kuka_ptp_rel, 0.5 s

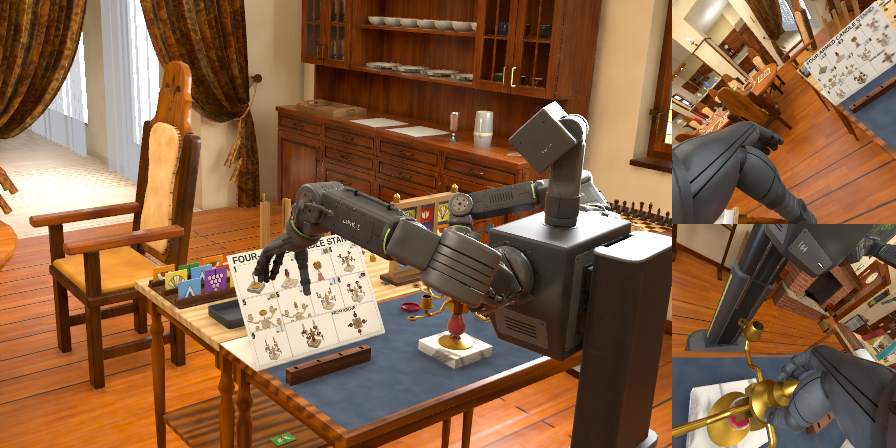R joints 103 57 -116 95 134 -77 -99, 442 -244 199, 1 0 -100, -56 83 -1, 32, tips 13 17 105, 20 62 105, 6 61 105, -8 34 55, -18 33 50. L joints 52 126 -38 120 114 -58 6, 342 454 404, 0 0 -100, -100 0 0, 81, tips 13 10 103, 18 -89 104, 3 -90 105, -11 -90 102, -24 -88 86. Torso joints 762. Base. Camera -657 1361 918, 67 -69 -28, -71 -70 3

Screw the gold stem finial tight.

R: PTP_REL {A1 8.68, A2 -5.60, A3 -13.94, A4 -1.56, A5 7.08, A6 1.44, A7 -10.18}
R: GRIP(31.0)
L: PTP_REL {A1 0.01, A2 -0.01, A3 0.09, A4 -0.02, A5 0.02, A6 -0.09, A7 0.03}
